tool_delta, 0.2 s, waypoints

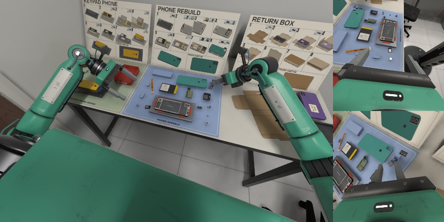R 250 473 512, -44 76 48, 84 16 51, 34. L -162 434 434, 79 58 -21, -26 1 -96, 110. Base. Camera 533, 0 81 58, 100 0 0

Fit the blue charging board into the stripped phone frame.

R502499503490494514500 B500500500
